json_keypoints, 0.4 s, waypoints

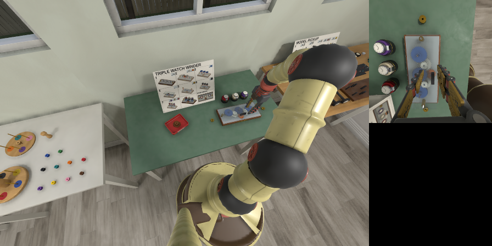R 523 -307 111, 0 0 -100, -98 -19 0, 40. Base. Camera 41 183 887, 47 -4 -88, -9 -100 0
{"arm": {"points": [522.1, -306.9, 231.5, 551.8, -300.9, 111.6, 493.3, -312.4, 111.4]}, "base": [0.0, 0.0, 0.000]}

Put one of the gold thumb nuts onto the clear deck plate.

{"arm": {"points": [572.4, -461.7, 227.1, 599.8, -448.2, 107.3, 545.7, -473.3, 106.9]}}
